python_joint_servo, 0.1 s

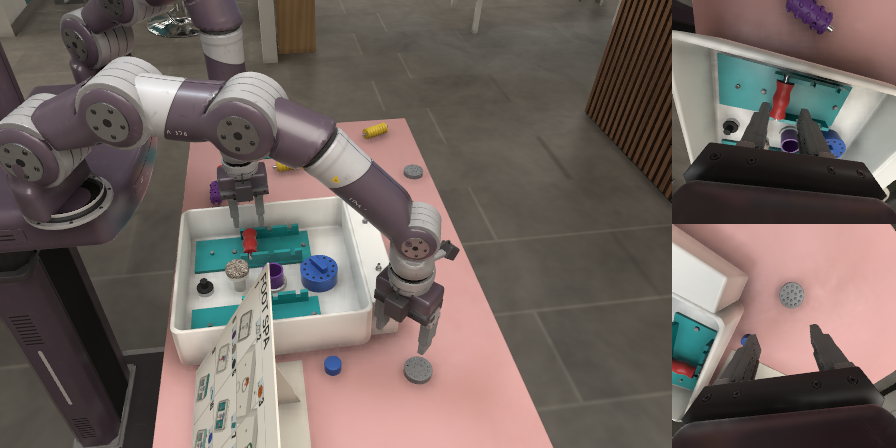R joints 17 63 16 53 0 48 118, 566 -347 914, 0 0 -100, 71 -71 0, 70. L joints -37 51 3 125 45 0 -94, 313 -1 896, 1 -1 -100, 100 7 1, 40. Torso joints 803. Base. Camera 383 -887 1637, 10 75 -66, 99 -13 0
right.servo_j([0.302, 1.100, 0.276, 0.929, 0.001, 0.835, 2.054])
right.gripper.move(0.070)
left.servo_j([-0.643, 0.892, 0.054, 2.181, 0.785, 0.002, -1.641])
left.gripper.move(0.040)
torso.move(0.803)
base.move(0.000, 0.000, 0.000)

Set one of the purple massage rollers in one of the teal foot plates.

right.servo_j([0.302, 1.121, 0.277, 0.916, 0.001, 0.825, 2.054])
left.servo_j([-0.596, 0.969, -0.155, 2.316, 0.605, 0.009, -1.401])
torso.move(0.811)
